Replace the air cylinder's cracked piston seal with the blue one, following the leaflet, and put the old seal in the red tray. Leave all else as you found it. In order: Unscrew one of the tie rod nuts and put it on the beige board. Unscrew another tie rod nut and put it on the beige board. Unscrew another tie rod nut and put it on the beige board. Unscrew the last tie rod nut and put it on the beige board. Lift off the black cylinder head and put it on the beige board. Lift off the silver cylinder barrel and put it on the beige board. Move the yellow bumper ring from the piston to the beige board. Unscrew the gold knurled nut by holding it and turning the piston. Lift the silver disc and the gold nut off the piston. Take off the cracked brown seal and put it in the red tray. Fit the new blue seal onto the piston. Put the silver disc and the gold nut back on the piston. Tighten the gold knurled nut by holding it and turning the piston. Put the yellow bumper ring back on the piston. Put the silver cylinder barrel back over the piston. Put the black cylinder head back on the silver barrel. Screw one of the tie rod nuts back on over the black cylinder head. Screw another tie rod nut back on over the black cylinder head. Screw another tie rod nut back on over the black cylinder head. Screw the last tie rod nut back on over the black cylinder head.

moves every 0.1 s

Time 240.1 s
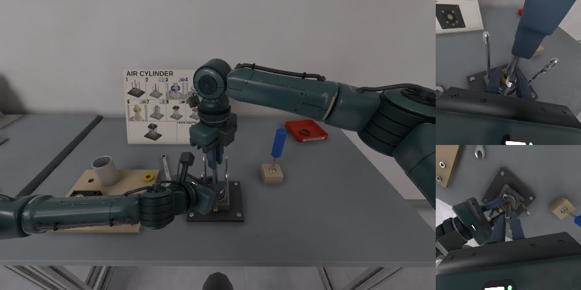C538 R496585339501600499565500576013e564536310 L497604341551550570581500442029e395571291 E500538

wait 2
R499499500500499501515
R499499500500499501508
R500499500500500500500
hold
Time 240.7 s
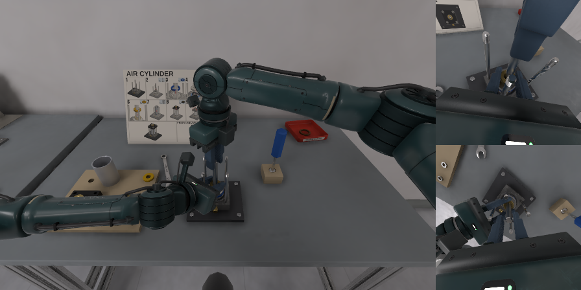C538 R496584339500600499564500577021e565536311 L497604341551550570581500441029e395571291 E500538

R500500500500514500500
R500500500500537500500e502496499
R500500500500555500500
R500500500500561500500
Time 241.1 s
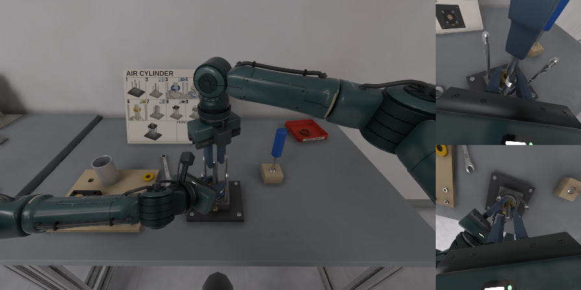C538 R496584339500600500591500541021e565535310 L497604341551550570581500441029e395570291 E500538

R500500499500562500500
R500501499500562500500e500497500
R500501500500563500500
R500500500500563500500
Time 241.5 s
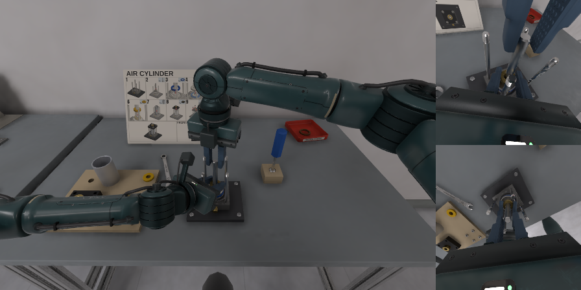C538 R495584339500600500589500455021e565535310 L497604341551550570581500441029e395571291 E500538

R500500500500563500500e499496500
R500500500500563500500
R500499501500563500500
R501500500500563500500e500498500
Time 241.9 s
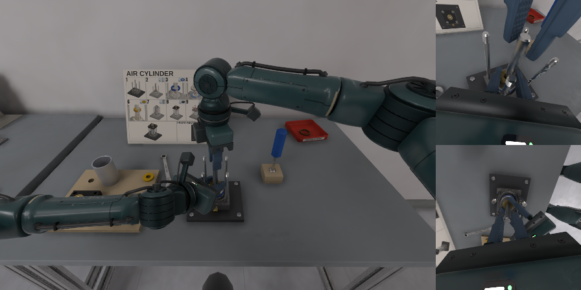C538 R495584339499600500520500402021e565534310 L497604341551550570581500441029e395571291 E500538

R501500500500563500500
R500500500500562500500e501494499
R499500500500563501500
R499500500500563500500
